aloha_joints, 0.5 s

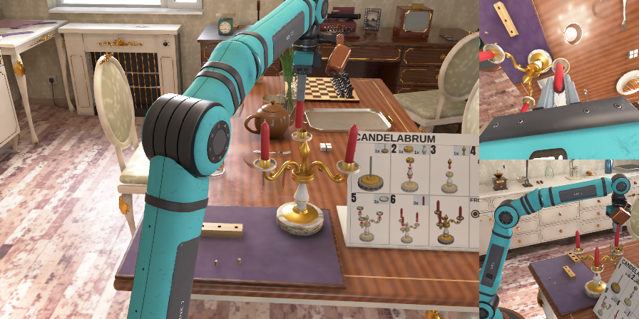R joints 48 15 66 0 99 71, 552 -552 346, 0 0 -100, 87 -50 0, 19. Camera -440 -2 730, 83 -31 -46, -35 -94 0
[0.845, 0.266, 1.144, 0.006, 1.728, 1.247, 0.17]

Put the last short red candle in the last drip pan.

[0.857, 0.277, 1.135, 0.002, 1.723, 1.236, 0.00]
